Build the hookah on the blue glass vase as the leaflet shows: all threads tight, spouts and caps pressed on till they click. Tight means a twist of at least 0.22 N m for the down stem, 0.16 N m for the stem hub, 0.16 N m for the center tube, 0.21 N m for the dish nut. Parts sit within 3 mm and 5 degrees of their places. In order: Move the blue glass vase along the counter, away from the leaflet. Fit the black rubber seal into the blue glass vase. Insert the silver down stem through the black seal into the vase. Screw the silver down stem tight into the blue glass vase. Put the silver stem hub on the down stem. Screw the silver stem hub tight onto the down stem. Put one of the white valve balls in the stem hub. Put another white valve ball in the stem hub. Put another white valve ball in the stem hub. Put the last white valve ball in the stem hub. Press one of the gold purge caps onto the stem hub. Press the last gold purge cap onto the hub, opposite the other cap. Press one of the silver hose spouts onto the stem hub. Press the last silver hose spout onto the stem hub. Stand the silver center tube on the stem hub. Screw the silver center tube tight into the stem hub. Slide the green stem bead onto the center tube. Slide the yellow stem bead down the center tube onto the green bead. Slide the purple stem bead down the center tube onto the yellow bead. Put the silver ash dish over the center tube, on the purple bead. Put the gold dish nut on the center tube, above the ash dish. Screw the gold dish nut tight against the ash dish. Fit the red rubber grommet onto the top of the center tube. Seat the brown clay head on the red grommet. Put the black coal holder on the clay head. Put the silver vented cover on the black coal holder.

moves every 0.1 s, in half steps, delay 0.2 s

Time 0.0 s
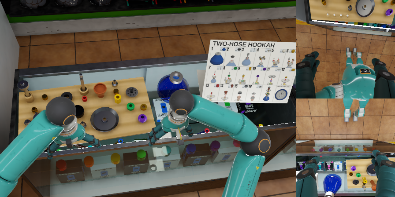C559 R533743358500600499402500480126t500425646i512574647m488574647e598720345 L454726338500600499598500520126t500575645i512426647m488426647e411704290

hold
R501492498 L500492497
R501474496502500501500e501478493 L501476496502500501500e502478491
R501456493504500501500e502456486 L504456493504500501500e504456485
R501442493e498444480 L503442490e507446485
R501440496e495448481 L501440493e512450489
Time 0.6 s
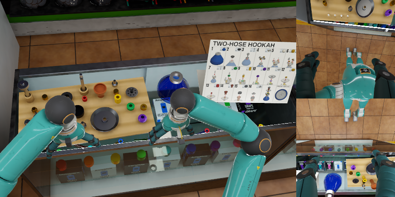C559 R533739357500600500402500480126t500425646i512574647m488574647e598718344 L454722338500600501598500521126t500575645i512426647m488426647e412702289

R500444497500500500500e495448478 L500444497500500500500e513450487
R501454498e496454476 L500454500e513454487
R502464501e495460475 L500464503e515460489
R498476506e493464471 L499476507e520462485
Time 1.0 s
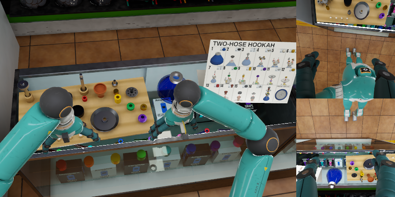C559 R534726356499600502402500480126t500425646i512574647m488574647e597706339 L455709336500600502598500520126t500575645i512426647m488426647e414690286

R497496513496500499500e492478478 L497494513496500499500e518476491
R497510513e494498495 L496510517
R500514510
R500500503 L499500504500500500500
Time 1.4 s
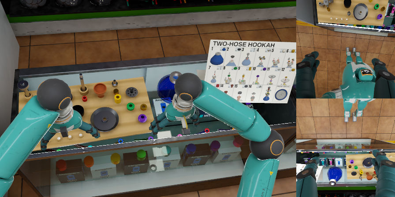C559 R533722357500600500402500480126t500425646i512574647m488574647e596698333 L455705337500600500598500520126t500575645i512426647m488426647e418682282

L501490493
hold
R500498497500500500500
hold
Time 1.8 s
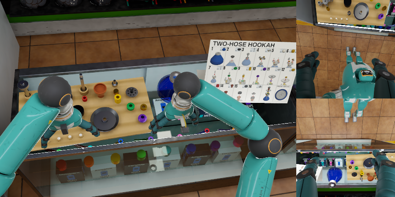C559 R533723358500600499402500480126t500425646i512574647m488574647e595699334 L454706338500600499598500520126t500575645i512426647m488426647e419683284

hold
hold
hold
hold
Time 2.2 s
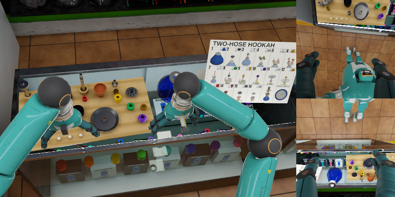C559 R533723358500600499402500480126t500425646i512574647m488574647e595699334 L454706339500600499598500520126t500575645i512426647m488426647e418683284

B502499497
B511497487
B524494473
L502502510 B537489458
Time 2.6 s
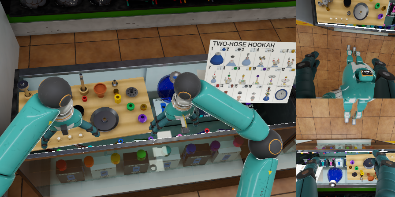C559 R534723358500600499402500481126t500425646i512574647m488574647e596699334 L455706339500600500598500520126t500575645i512426647m488426647e419683284

B547485446
B554483438
B558482433
B558481432
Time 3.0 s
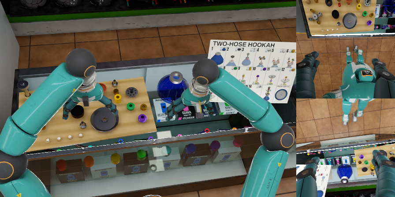C559 R550723373500600499400500494126t500425646i512574647m488574647e607699340 L469707365500600499600500506126t500575645i512426647m488426647e425683311

B555482435
B550484442
B541487452
B530491465
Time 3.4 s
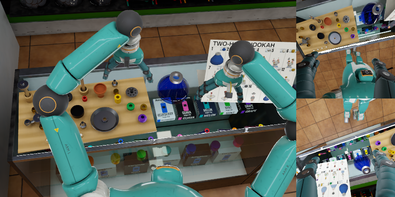C559 R579723391500600499401500514126t500425646i512574647m488574647e627699346 L498706399500600499599500486126t500575645i512426647m488426647e443683354

B517495480
hold
hold
hold
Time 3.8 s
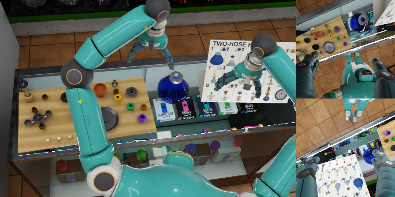C559 R593723397499600499403500523126t500425646i512574647m488574647e639699348 L513706412500600499597500477126t500575645i512426647m488426647e457683377

hold
hold
hold
hold
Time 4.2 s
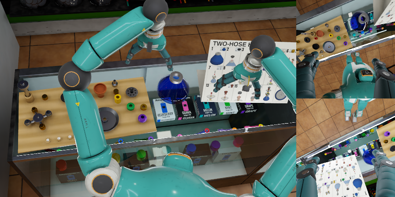C559 R592723396500600499403500523126t500425646i512574647m488574647e638699348 L512706411500600499597500477126t500575645i512426647m488426647e457683376

hold
hold
hold
R486510517504492501500t500506500i500494500m500494500e493496502
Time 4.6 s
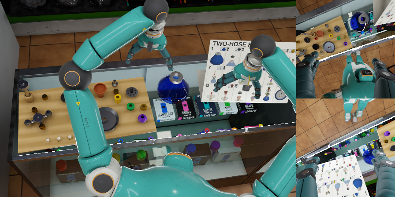C559 R592723396500600500403500523126t500425646i512574647m488574647e639699348 L512706411500600499597500477126t500575645i512426647m488426647e457683377

R469520531509482502500t500512500i500488500m500488500e485490506
R453528544513474500500i500489500m500489500e477486509
R444534555517470501500t500510499i500490499m500490499e472498521
R439536561519466503500t500507500i500489500m500489500e470512530
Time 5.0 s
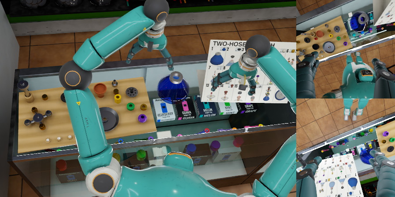C559 R588726400499600503401498514115t500433646i512565647m488565647e637698349 L512706411500600499597500477126t500575645i512426647m488426647e457683377

R439538561517466504500t500506500i500490500m500490500e470518533
R439540561517466504500t500506500i500495500m500495500
R440540562519466503500t500506500i500496500m500496500
R440536562520466504500t500498500
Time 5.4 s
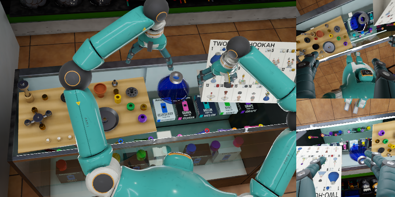C559 R575734414495599515401496489094t500442646i512553647m488553647e630699355 L512706411500600499597500477126t500575645i512426647m488426647e457683377

R442538561519466503500t500507501i500490500m500490500
R443540559519466503500t500503500i500499500m500499500
R444544558517468504500t500508500i500495500m500495500
R454548550513474503500t500500499i500504500m500504500
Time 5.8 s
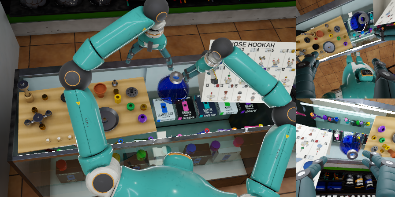C559 R561743427487596526407498463084t500447646i512547647m488547647e623706363 L512706411500600499597500477126t500575645i512426647m488426647e457683377

R465550539510482500500
R476554532
R483556527
R486556520502500501500
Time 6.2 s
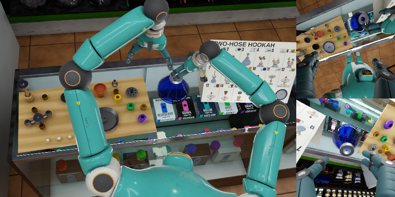C559 R552753438481593531415500448083t500449646i512549647m488549647e617714368 L512706411500600499597500477126t500575645i512426647m488426647e457683377

R490548515
R495528509
hold
hold
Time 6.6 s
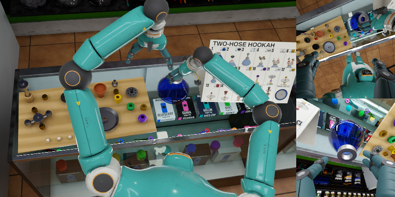C559 R549764442481593532415500448085t500449645i512550647m488550647e614720371 L512706411500600499597500477126t500575645i512426647m488426647e457683377

hold
R496512502
R492524504
R491530505
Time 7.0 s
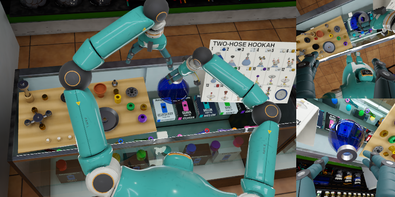C559 R549765442481593532415500448085t500448645i512550647m488550647e614721371 L512706411500600499597500477126t500575645i512426647m488426647e457683377

R494524508
R496514505
hold
R500500500
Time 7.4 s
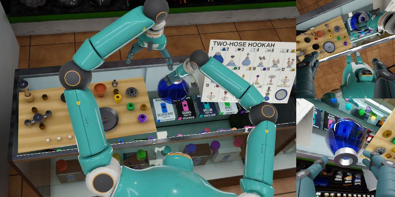C559 R547770443481593532415500448085t500448645i512550647m488550647e612724372 L512706411500600499597500477126t500575645i512426647m488426647e457683377

Rt500506500i500496500m500496500
L500500500
Ri500496500m500496500
Ri500495500m500495500
Ri500495500m500495500
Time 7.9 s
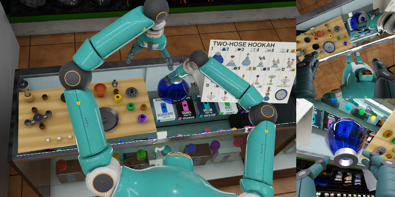C559 R547770443481593532415500448077t500453645i512547647m488547647e612724373 L512706411500600499597500477126t500575645i512426647m488426647e457683377

Rt500501500
Rt500502500i500495500m500495500
Rt500503500i500495500m500495500
Rt500505500i500495500m500495500
Rt500505500i500495500m500495500
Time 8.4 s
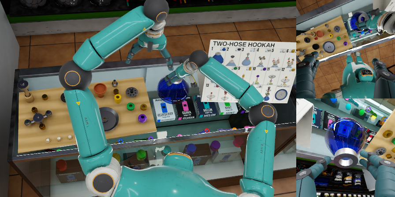C559 R547770443481593532415500448070t500455645i512542647m488542647e612724373 L512706411500600499597500477126t500575645i512426647m488426647e457683377

Rt500505500i500495500m500495500
Rt500505500i500495500m500495500
Rt500505500i500495500m500495500
Rt500505500i500495500m500495500
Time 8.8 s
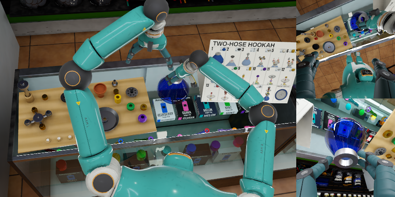C559 R547770443481593532415500448059t500460645i512536647m488536647e612724373 L512706411500600499597500477126t500575645i512426647m488426647e457683377

Rt500505500i500499500m500500499
Rt500505500
Rt500508498i500492498m500492498
Rt500517496i500484497m500484497
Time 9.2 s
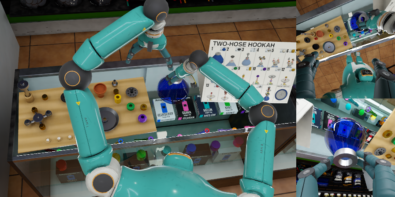C559 R547770443481593532415500448051t500465646i512533647m488533647e612724373 L512706411500600499597500477126t500575645i512426647m488426647e457683377

Rt500524492i500477494m500477495
Rm500479495
Rt500525492m500479495
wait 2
R501482496 L478522505t500492500i500509500m500509500e473500488
R502466488500498500500 L451544512t500488500i500512500m500512500e447502477
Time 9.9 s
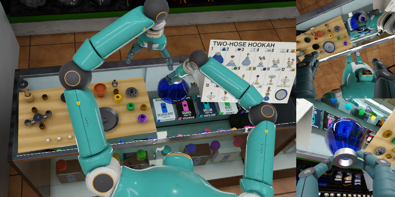C559 R547770443480593532415500448048t500467645i512532647m488532646e612724373 L512706411500600499597500477126t500575645i512426647m488426647e457683377

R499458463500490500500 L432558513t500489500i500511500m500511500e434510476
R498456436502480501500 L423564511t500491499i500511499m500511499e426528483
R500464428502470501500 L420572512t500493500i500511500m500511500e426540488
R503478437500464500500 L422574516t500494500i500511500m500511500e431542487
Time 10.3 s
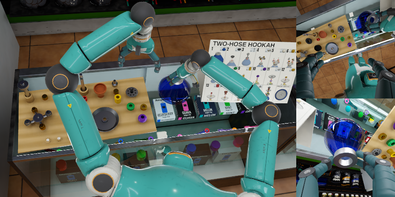C559 R547766438479593531417500443048t500467645i512532647m488532647e614722372 L501716414500600499597500477108t500563646i512438647m488438647e448684373

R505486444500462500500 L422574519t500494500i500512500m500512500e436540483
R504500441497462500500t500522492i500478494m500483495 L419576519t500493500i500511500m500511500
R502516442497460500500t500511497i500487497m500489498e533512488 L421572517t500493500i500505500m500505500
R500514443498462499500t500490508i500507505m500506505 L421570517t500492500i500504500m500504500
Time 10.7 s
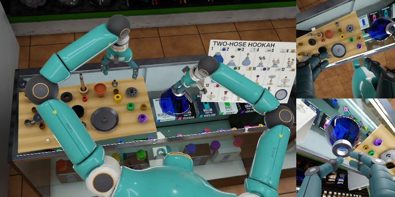C559 R548762424471592525435501424008t500489638i512514642m488514642e624721368 L484732417500600499597500477086t500556646i512452647m488452647e432693370

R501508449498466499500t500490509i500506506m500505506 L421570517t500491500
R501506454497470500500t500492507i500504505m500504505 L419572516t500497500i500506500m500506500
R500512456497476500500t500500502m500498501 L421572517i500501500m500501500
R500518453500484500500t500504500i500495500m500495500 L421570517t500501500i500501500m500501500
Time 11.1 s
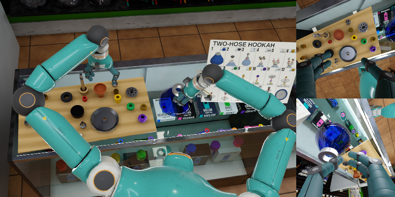C559 R548764412466593516458500409013t500485645i512515646m488515646e630723365 L467748420500600499597500477072t500546646i512457647m488457647e421702366

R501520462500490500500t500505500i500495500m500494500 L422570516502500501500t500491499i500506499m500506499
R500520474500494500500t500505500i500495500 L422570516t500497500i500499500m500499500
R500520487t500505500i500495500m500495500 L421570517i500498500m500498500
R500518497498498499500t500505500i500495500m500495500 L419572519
